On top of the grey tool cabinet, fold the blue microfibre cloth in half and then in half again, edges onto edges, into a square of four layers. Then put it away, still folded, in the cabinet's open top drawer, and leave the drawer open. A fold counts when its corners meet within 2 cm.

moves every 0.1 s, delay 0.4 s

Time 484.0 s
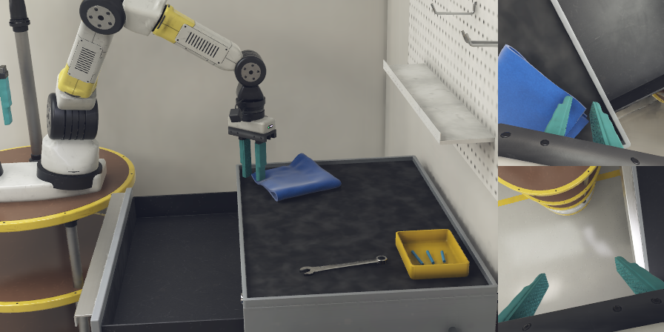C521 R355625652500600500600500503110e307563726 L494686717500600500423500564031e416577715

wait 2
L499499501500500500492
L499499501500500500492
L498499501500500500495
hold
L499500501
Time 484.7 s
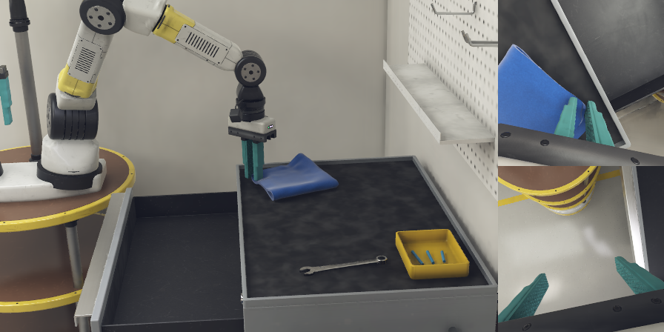C521 R355625652500600500600500503110e307563726 L494686717500600500423500564007e416577715

hold
hold
hold
L500491503
L502482505
L503480506
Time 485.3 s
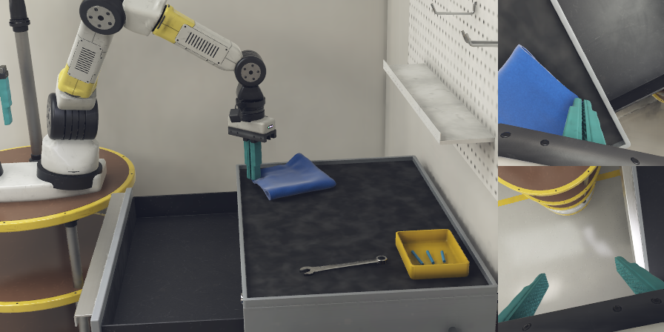C521 R355625652500600500600500503110e307563726 L494686717500600500423500564003e416577715

L503482507
L502489506
hold
hold
hold
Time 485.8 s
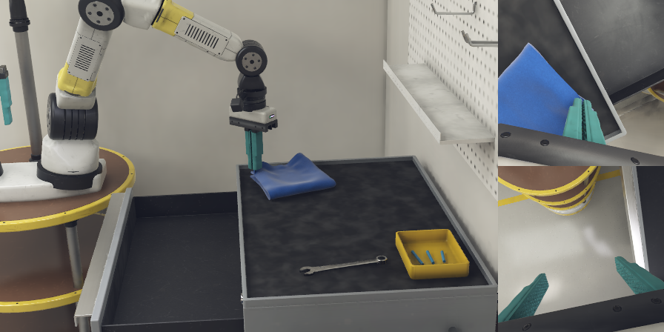C521 R355625652500600500600500503110e307563726 L495678719500600500423500564003e415575718

hold
L499502507
L499506512
L499511510
L499512505500500500523e505506493
L499508502
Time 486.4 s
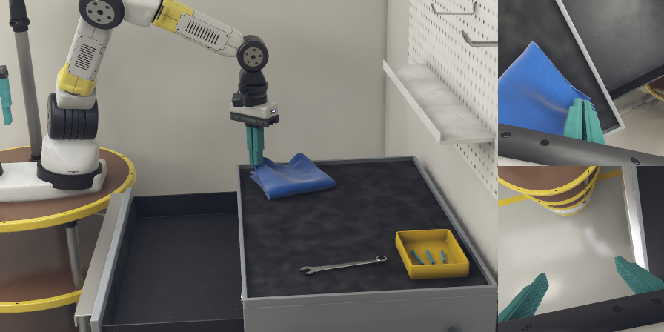C521 R355625652500600500600500503110e307563726 L496678721500600500423500564003e415575718

L499502501
hold
hold
hold
hold
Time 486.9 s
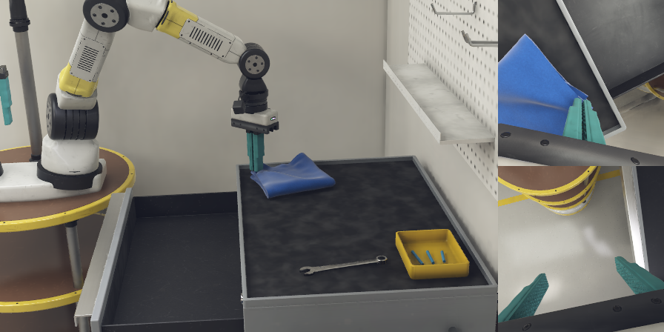C521 R355625652500600500600500503110e307563726 L496683723500600500423499564007e417576717

hold
L498487502
L498475502500501500506
L502474495501505501500
L509480486502510502510
L515490478504514502500
L518497473505517503504
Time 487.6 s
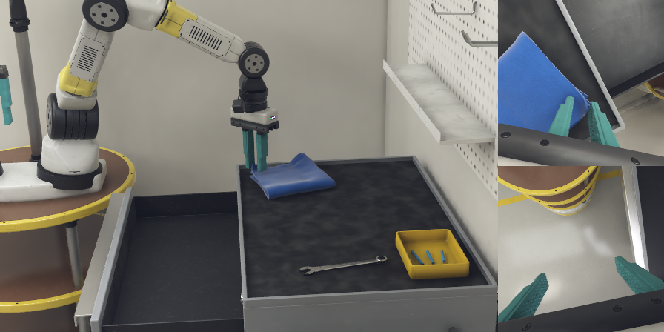C521 R356625652500600500600500503110e307563726 L496681723500600500423500564026e416575718

L519500471504517503500
L520500472504517503504
L519499472504517503500
L518499473504517502500
L515499478503514502500
